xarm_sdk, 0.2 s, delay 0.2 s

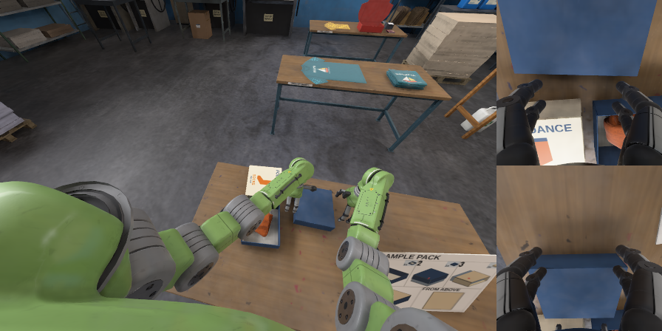R 558 -320 88, -1 6 -100, -100 -9 0, 112, tips 18 -64 147, 18 64 147, -18 64 147, -18 -63 147. L 537 -75 79, 0 -5 -100, -100 -8 0, 111, tips 18 64 147, 18 -64 146, -18 -63 147, -18 64 147. Base. Camera 107 20 852, 58 18 -79, 30 -96 0
right.set_servo_cartesian([558.5, -319.7, 87.6, 179.9, 3.2, -85.0])
right.set_gripper_position(753)
right.move_thumb(18.4, -64.1, 146.7)
right.move_index(18.4, 63.7, 146.8)
right.move_middle(-18.4, 64.0, 147.0)
right.move_ring(-18.4, -63.4, 146.9)
left.set_servo_cartesian([536.7, -75.3, 79.3, -180.0, -2.8, -85.4])
left.set_gripper_position(750)
left.move_thumb(18.5, 63.6, 146.8)
left.move_index(18.4, -63.7, 146.5)
left.move_middle(-18.4, -63.2, 147.1)
left.move_ring(-18.4, 63.8, 146.9)
base.move(0.0, 0.0, 0.0)

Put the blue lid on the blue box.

right.set_servo_cartesian([557.8, -319.4, 52.8, 179.8, 3.0, -85.0])
right.move_thumb(18.4, -64.3, 146.7)
right.move_index(18.4, 64.0, 146.7)
right.move_middle(-18.4, 63.5, 147.1)
right.move_ring(-18.4, -63.7, 146.8)
left.set_servo_cartesian([536.3, -75.3, 50.7, -179.9, -3.3, -85.4])
left.set_gripper_position(749)
left.move_index(18.4, -63.5, 147.2)
left.move_middle(-18.4, -63.6, 147.0)
left.move_ring(-18.4, 64.1, 146.8)
